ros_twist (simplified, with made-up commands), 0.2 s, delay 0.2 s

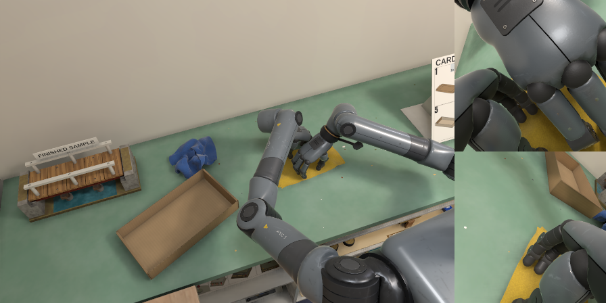R 540 -13 17, -1 0 -100, 0 100 0, 43, tips 17 17 123, 26 76 125, 6 76 124, -15 77 121. L 626 -15 17, 0 0 -100, -1 100 0, 43, tips 17 -17 123, 26 -76 125, 6 -76 124, -15 -77 121. Camera -50 464 1027, 60 -19 -77, -38 -92 -7

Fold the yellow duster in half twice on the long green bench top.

right_twist: {linear: {x: -0.001, y: -0.001, z: -0.002}, angular: {x: 0.00, y: 0.00, z: 0.00}}
right_gripper: {position: 0.043}
right_thumb: {thumb_x: 0.000, thumb_y: 0.000, thumb_z: 0.000}
right_index: {index_x: 0.000, index_y: 0.000, index_z: 0.000}
right_middle: {middle_x: 0.000, middle_y: 0.000, middle_z: 0.000}
right_ring: {ring_x: 0.000, ring_y: 0.000, ring_z: 0.000}
left_twist: {linear: {x: -0.002, y: 0.001, z: 0.001}, angular: {x: 0.00, y: 0.00, z: 0.00}}
left_gripper: {position: 0.043}
left_thumb: {thumb_x: 0.000, thumb_y: 0.000, thumb_z: 0.000}
left_index: {index_x: 0.000, index_y: 0.000, index_z: 0.000}
left_middle: {middle_x: 0.000, middle_y: 0.000, middle_z: 0.000}
left_ring: {ring_x: 0.000, ring_y: 0.000, ring_z: 0.000}
